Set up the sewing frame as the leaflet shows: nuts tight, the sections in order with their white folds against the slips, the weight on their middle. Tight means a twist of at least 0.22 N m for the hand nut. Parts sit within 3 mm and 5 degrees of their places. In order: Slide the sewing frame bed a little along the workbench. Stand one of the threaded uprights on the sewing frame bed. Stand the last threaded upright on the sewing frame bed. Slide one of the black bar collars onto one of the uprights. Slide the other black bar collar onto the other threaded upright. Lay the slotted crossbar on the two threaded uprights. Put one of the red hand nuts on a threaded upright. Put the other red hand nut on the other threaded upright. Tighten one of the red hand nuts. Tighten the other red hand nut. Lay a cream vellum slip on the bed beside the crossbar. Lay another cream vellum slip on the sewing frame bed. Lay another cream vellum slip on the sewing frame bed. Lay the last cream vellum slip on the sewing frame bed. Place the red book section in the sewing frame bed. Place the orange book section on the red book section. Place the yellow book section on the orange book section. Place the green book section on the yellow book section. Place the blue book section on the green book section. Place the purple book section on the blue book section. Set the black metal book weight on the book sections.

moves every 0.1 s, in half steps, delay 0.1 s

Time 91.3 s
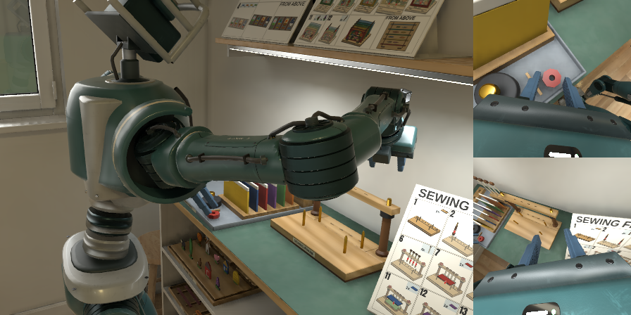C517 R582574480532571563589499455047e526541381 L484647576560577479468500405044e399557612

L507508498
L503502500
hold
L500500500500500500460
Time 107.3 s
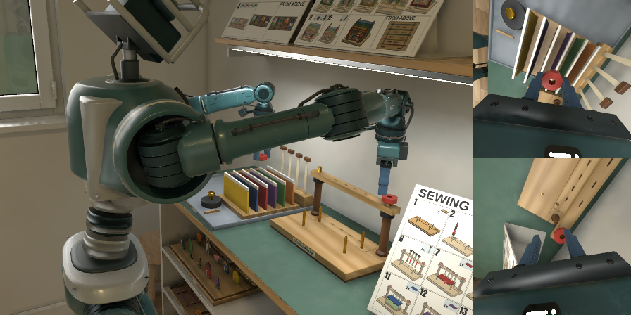C517 R593600511502600505528495596047e547540447 L524611602499600500578501563036e450574613

R530506517494482501500 L580484447501480498500
R518502506496462499500 L586482442501478498500
R507500500498438499500 L588480443500478500500
R501500498501428498500 L586480442500478500500e582474441
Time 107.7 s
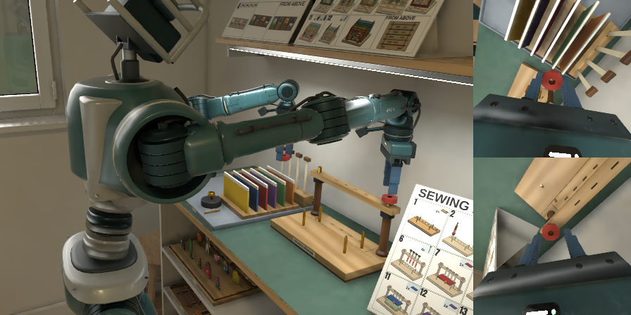C517 R598601515500600500503500600047e543547463 L542607591499600500567501574036e469573604

R501500498501430498500 L583482443500480497500
R501498498498456499500 L583486447500480497500
R500500500498484499500 L571494456501482498500
R500500500500498500500 L550502470501488498500
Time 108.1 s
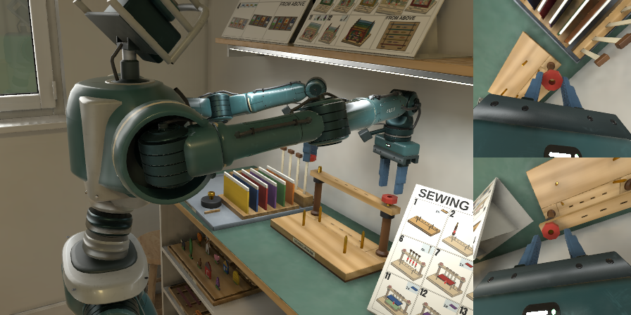C517 R598601514500600500463500593047e543547463 L560603579499600499554502584036e486568590

L528508483501494498500
L512508494
hold
hold
